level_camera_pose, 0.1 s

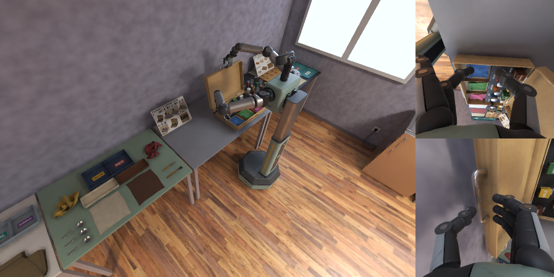R 192 1113 2049, -34 87 36, 59 50 -64, 30, tips 0 -25 145, 23 23 146, 0 23 147, -23 23 146. L 132 1384 1513, 18 97 16, -67 0 74, 39, tips 0 29 145, 23 -99 132, 0 -27 147, -23 -103 129. Base. Camera 1618, -1 76 65, 100 1 0
R548778762466587536559550436030t500500500i500500500m500500500r500500500 L533846628518597516433500574039t500500500i500500500m500500500r500500500 B500500500

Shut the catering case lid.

R545780765467587537558550436030 Li500496496
